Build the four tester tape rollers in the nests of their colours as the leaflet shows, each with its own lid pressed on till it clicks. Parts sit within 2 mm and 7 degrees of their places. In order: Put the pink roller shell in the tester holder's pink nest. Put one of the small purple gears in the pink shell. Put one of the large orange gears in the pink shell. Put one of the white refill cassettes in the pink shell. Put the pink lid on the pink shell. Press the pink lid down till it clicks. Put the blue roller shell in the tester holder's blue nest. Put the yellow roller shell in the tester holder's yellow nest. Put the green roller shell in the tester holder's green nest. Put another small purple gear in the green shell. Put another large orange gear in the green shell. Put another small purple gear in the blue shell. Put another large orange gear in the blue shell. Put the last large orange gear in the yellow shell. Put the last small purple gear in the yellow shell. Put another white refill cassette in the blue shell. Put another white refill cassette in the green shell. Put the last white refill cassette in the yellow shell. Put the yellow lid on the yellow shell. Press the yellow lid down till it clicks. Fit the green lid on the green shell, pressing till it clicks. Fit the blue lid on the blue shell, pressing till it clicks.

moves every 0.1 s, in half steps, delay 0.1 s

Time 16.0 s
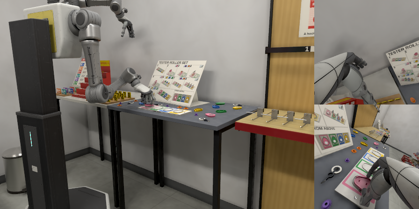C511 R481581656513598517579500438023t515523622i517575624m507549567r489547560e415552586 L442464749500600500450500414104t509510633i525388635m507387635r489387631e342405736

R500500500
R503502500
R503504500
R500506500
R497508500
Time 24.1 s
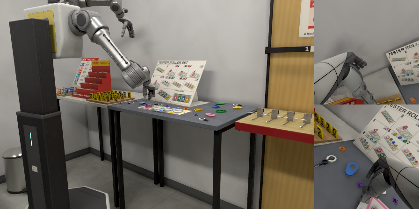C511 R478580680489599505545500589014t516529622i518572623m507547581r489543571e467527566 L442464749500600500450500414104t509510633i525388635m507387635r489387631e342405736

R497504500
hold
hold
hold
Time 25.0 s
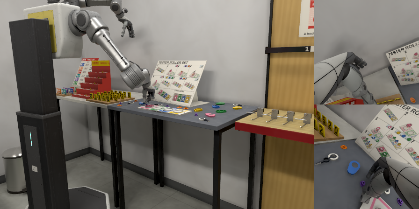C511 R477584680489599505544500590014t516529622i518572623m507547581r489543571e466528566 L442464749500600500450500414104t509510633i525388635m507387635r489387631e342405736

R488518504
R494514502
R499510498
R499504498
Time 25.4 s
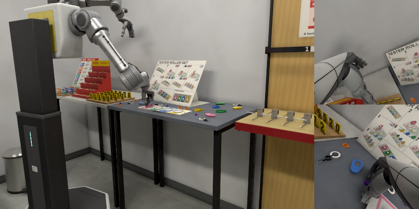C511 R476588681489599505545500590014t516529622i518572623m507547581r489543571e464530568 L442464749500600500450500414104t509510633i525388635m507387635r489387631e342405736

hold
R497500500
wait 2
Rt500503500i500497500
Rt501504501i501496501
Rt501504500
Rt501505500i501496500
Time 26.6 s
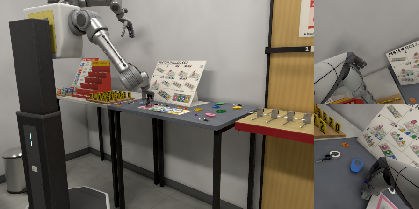C511 R476588681489599505545500590003t517537622i519565623m507547581r489543571e464531568 L442464749500600500450500414104t509510633i525388635m507387635r489387631e342405736

Rt500503499i500498499m500500499
R497498500t501506498i501495498m500500497r500500497
R497496500t500508497i501492497m500500496
R497488500t500508497r500500497
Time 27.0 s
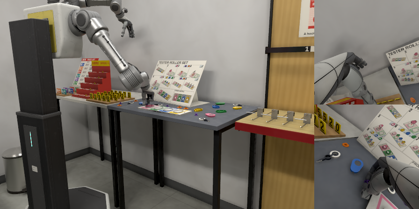C511 R476588681489599505545500590002t517538623i518565623m507547580r489543571e464531568 L442464749500600500450500414104t509510633i525388635m507387635r489387631e342405736

R497478500t501508497m500500497r500500497
R499470498t501508497m500500497r500500497
R499468498t501508497m500500497r500500497
R497472500t501508497i502491496m500500497r500501497
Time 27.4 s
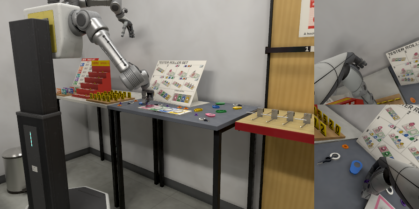C511 R476585681489599505545500590002t518538622i518565624m507547575r489543566e465530567 L442464749500600500450500414104t509510633i525388635m507387635r489387631e342405736

R497482500
R497488500t501508497m500500497r500501497
hold
Rt501508497m500500497r500501498
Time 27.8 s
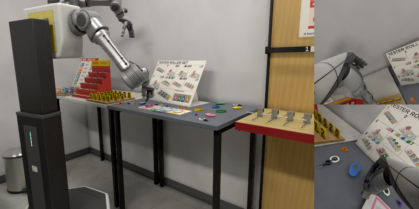C511 R476581681489599505544500590002t518538622i519565624m507547572r489544563e466529567 L442464749500600500450500414104t509510633i525388635m507387635r489387631e342405736

hold
Rt501508497m500501498r500502499
R497496500
R497490500
R501484492500498500500
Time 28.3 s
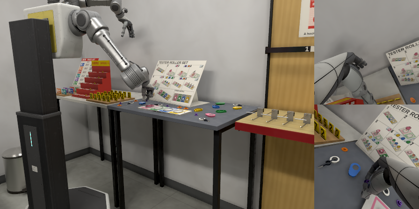C511 R476581681489599505544500590002t518538622i519565624m507548568r489547560e466528567 L442464749500600500450500414104t509510633i525388635m507387635r489387631e342405736

R507476475500494500500
R518474453500488500500e536448457
R526480430500482500500e543426437
R530492419500478500500
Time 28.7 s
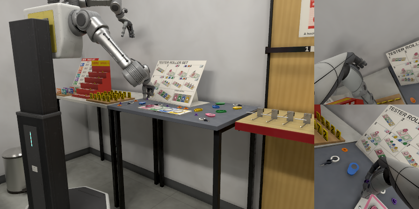C511 R478577676489599505541500591003t518538622i519565624m507548568r489547560e470523562 L442464749500600500450500414104t509510633i525388635m507387635r489387631e342405736

R528506423501480502500
R521516443501484502500
R511522467
R504522485500496500500
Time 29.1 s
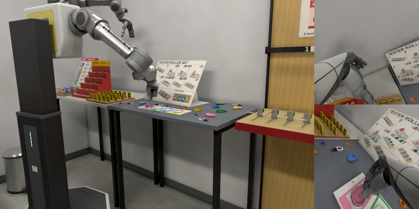C511 R484578662488599504528500596002t518538622i519565624m507548568r489547560e476508549 L442464749500600500450500414104t509510633i525388635m507387635r489387631e342405736

R498516494
R496508498
hold
hold
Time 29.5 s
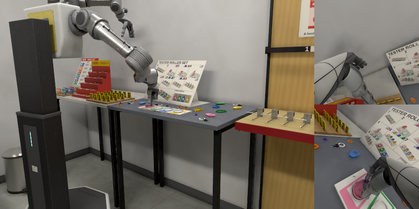C511 R484581660488599504526500597002t518538622i519565624m507548568r489547560e476508549 L442464749500600500450500414104t509510633i525388635m507387635r489387631e342405736

R499498498
hold
hold
hold
R497498500
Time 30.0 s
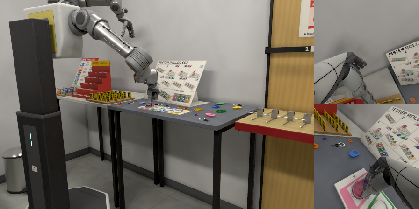C511 R484581660488599504526500597002t518538622i519565624m507548568r489547560e476508549 L442464749500600500450500414104t509510633i525388635m507387635r489387631e342405736

R497500500
R497504500
R497506500
R497506500
R497504500
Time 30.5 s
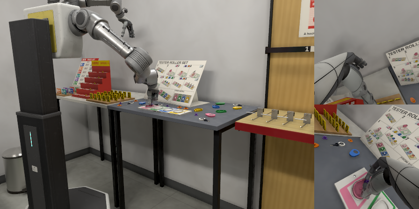C511 R484583660488599504526500597002t518538622i519565624m507548568r489547560e475509549 L442464749500600500450500414104t509510633i525388635m507387635r489387631e342405736

R497502500
hold
hold
Rt501504499i501496498
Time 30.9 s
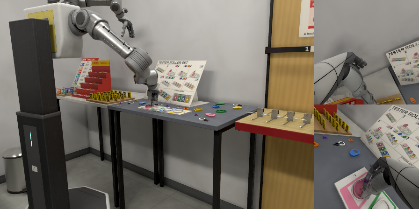C511 R484583660488599504526500597002t518538622i519565624m507548568r489547560e475509549 L442464749500600500450500414104t509510633i525388635m507387635r489387631e342405736

Rt500499500i500499500
Ri500501500
Rt500499500
Rt500499500i500502500
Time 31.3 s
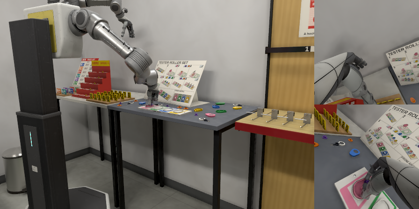C511 R484583660488599504526500597003t517537622i519564623m507548568r489547560e475509549 L442464749500600500450500414104t509510633i525388635m507387635r489387631e342405736

Rt500498500i500503500
Rt499496500i499506501
Ri499506501
hold
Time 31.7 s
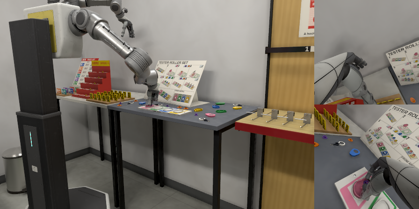C511 R484583660488599504526500597008t517534622i519568623m507548568r489547560e475509549 L442464749500600500450500414104t509510633i525388635m507387635r489387631e342405736

Ri499504500
hold
R497498500
R497496500i500501501
R497494500i499501501m500499512r500497511
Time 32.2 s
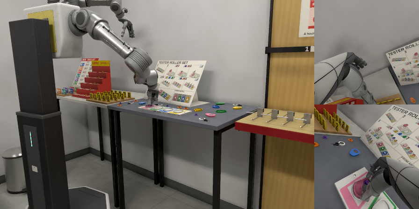C511 R484583660488599504526500597011t517533623i518572623m507548568r489547560e475509549 L442464749500600500450500414104t509510633i525388635m507387635r489387631e342405736

R497490500i499500500
R499484498i500497500m500500507r500500507
R502478499m499501503r500500502
R508474497r500499501
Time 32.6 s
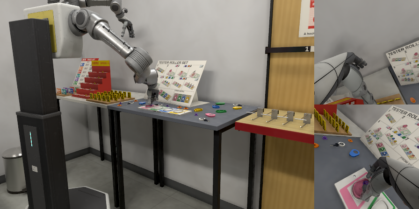C511 R485582660488599504526500597011t517533623i518572624m507547579r489544570e475508549 L442464749500600500450500414104t509510633i525388635m507387635r489387631e342405736

R509474496
R509478496
R505484496
R503490498
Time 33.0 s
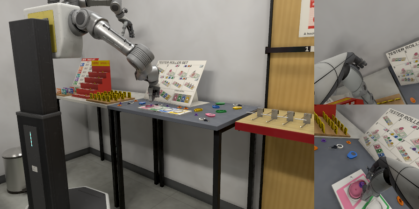C511 R487577659488599504526500597010t517533623i518571624m506547580r489543571e478505548 L442464749500600500450500414104t509510633i525388635m507387635r489387631e342405736

hold
hold
hold
R488494504499498498500t500497500i500502500
R474490512499494498500t499493499i499505499
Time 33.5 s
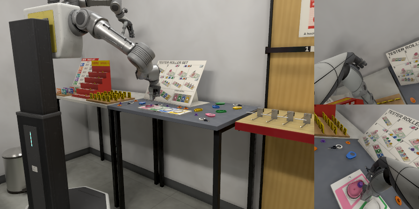C511 R487576659488599504526500597010t517533623i518571624m506547580r489543571e478503548 L442464749500600500450500414104t509510633i525388635m507387635r489387631e342405736

R450484523500486500500t499491499i499507499
R426482534500480500500t499493500
R402482546500474500500
R385484553500470500500
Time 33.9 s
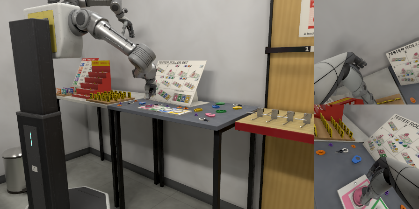C511 R478574663488599502518500598022t515524622i517577623m506547580r489543571e479505551 L442464749500600500450500414104t509510633i525388635m507387635r489387631e342405736

R378490556500466500500
R378498556500466500500
R379506555500468500500
R381514554500468503500
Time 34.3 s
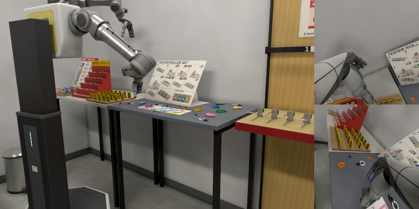C511 R455573674489599499495500600023t515523622i517578623m506547580r489543571e479514563 L442464749500600500450500414104t509510633i525388635m507387635r489387631e342405736

R398522547500472503500
R419528539501478502500
R448528523500486500500
R469524512500492500500
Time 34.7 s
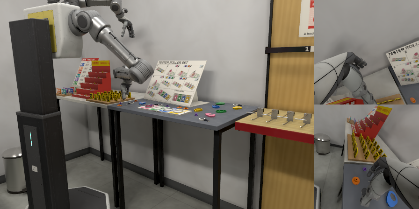C511 R434577684488599497476500597023t515523622i517578623m506547580r489543571e475524578 L442464749500600500450500414104t509510633i525388635m507387635r489387631e342405736

R486518505
R493512500
hold
hold
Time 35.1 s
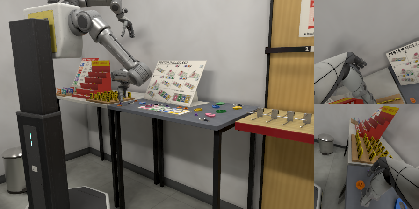C511 R430581686489599496472500596023t515523622i517578623m506547580r489543571e473526581 L442464749500600500450500414104t509510633i525388635m507387635r489387631e342405736

hold
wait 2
R493506497
R489516495
R485522496
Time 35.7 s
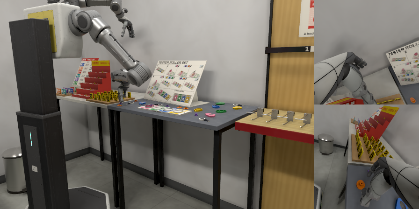C511 R430582686488599496472500596023t515523622i517578623m506547580r489543571e473527581 L442464749500600500450500414104t509510633i525388635m507387635r489387631e342405736

R485522496
R489518498
R493514497
R497510500
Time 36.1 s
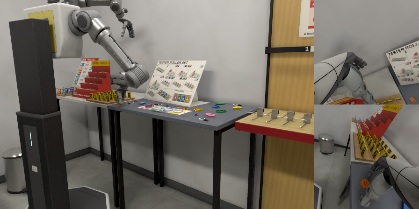C511 R428587685488599496472500596023t515523622i517578623m506547580r489543571e470529580 L442464749500600500450500414104t509510633i525388635m507387635r489387631e342405736

R499506498
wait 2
Rt500502500i500499500
Rt501505500i500496500
hold
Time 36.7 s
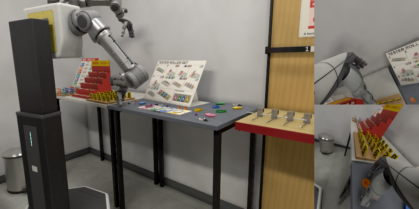C511 R427588685488599496472500596023t515523622i517578623m506547580r489543571e469530580 L442464749500600500450500414104t509510633i525388635m507387635r489387631e342405736

Rt501505500i501496501
Rt501504500i501496501
Rt501504500
Rt501504500i500495500
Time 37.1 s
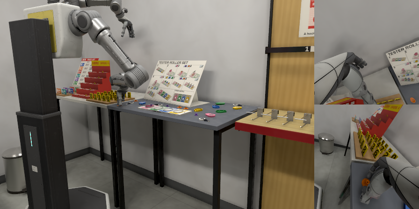C511 R428588685488599497472500596015t516529622i518574624m506547580r489543571e469530580 L442464749500600500450500414104t509510633i525388635m507387635r489387631e342405736

Rt501504500i500495500
Rt501504500i500495500
Rt500502499i500498499
R499498498t500505498i500495498m500500498r500500498
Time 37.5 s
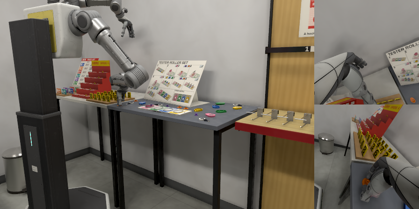C511 R428588685488599497472500596010t517532622i518570624m506547580r489543571e469530580 L442464749500600500450500414104t509510633i525388635m507387635r489387631e342405736

R497494500t500505498m501500496r500500497
R497484500i501495499r500500497
R497474500t500506499i501494498m500500497r500500497
R497470500t500507498m500500497r500500497
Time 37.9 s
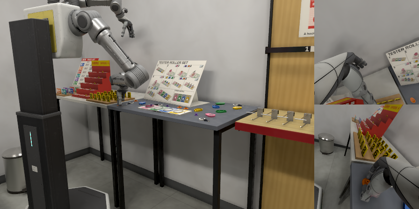C511 R428587685488599496472500596010t517533622i518570624m507547577r489543569e470529580 L442464749500600500450500414104t509510633i525388635m507387635r489387631e342405736

R497470500t500505499i500496498m500500497r500500497
R497476500t500505499m500500497r500501497
R497484500t500505499m500500497
Rt500504499m500501497r500501498
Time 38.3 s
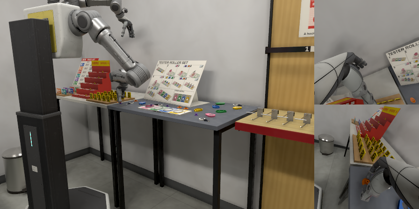C511 R428581685489599496472500596010t517533622i518570623m507547573r489544565e471528581 L442464749500600500450500414104t509510633i525388635m507387635r489387631e342405736

hold
hold
R497494500
R500488497
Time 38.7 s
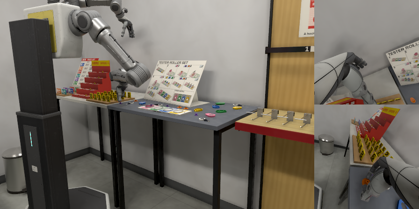C511 R428581685488599496472500596010t517533623i518570623m507548570r489545563e472528581 L442464749500600500450500414104t509510633i525388635m507387635r489387631e342405736

R511478492500502500500
R527472483500504500500
R549470469500510500500
R572472456500514500500
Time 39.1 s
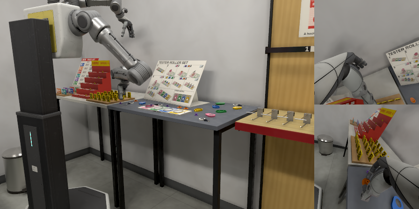C511 R432576683488599497474500597010t517533623i518570623m507548570r489545563e474525579 L442464749500600500450500414104t509510633i525388635m507387635r489387631e342405736

R591476442500516500500t500505498r500501499
R603482438500518500500t500506498i501494498m500500499
R606492436500520500500t500507498i501493498r500501498
R609500436500520500500t500508497i501492497m500500498
